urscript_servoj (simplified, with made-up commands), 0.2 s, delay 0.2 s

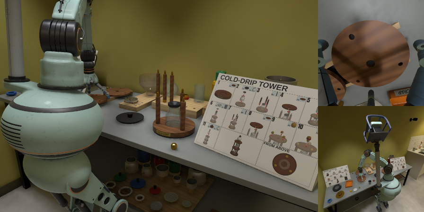R joints -39 49 104 -13 22 -64, 351 311 32, 0 0 -100, -42 91 0, 142, tips 0 -101 133, 88 51 134, -88 51 134. Torso joints 280. Base. Camera -582 -761 473, 79 51 -34, 54 -84 0
servoj([-0.6752, 0.8502, 1.8191, -0.2319, 0.3770, -1.1211])
rq_move(0)
set_thumb([0.000, -0.101, 0.133])
set_index([0.088, 0.051, 0.134])
set_middle([-0.088, 0.051, 0.134])
set_torso([0.280])
set_base([0.000, 0.000, 0.0000])

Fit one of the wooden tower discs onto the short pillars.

servoj([-0.6739, 0.8743, 1.8100, -0.2420, 0.3613, -1.1119])
set_thumb([0.000, -0.102, 0.132])
set_index([0.089, 0.052, 0.133])
set_middle([-0.089, 0.052, 0.133])
